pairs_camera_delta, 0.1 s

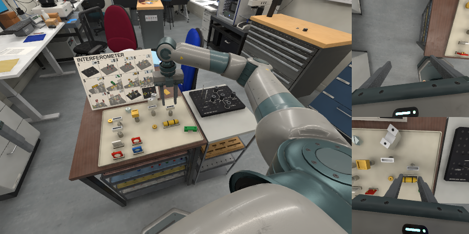R -33 -77 701, 0 67 74, 98 -13 12, 49. L -541 126 424, 0 67 74, 87 -37 34, 128. Camera 1338, 0 -67 -74

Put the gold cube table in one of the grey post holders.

R: position x=-60 y=+4 z=-7 rotation rx=-0.1 ry=-1.5 rz=-1.4 | L: position x=+0 y=+0 z=+0
